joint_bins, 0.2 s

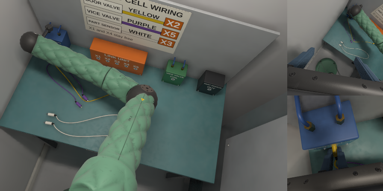R joints 34 40 -48 91 24 -84 81, 833 -370 69, 33 -31 -89, -69 -73 0, 13. L joints 171 -6 -145 145 31 -2 -16, 467 -29 528, 36 -24 -90, -36 -93 11, 110. Torso joints 934. Camera 132 -349 1106, 25 -27 -93, -49 -87 12

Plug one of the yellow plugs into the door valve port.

128 128 128 129 128 128 128 69 128 128 128 128 128 128 128 255 128
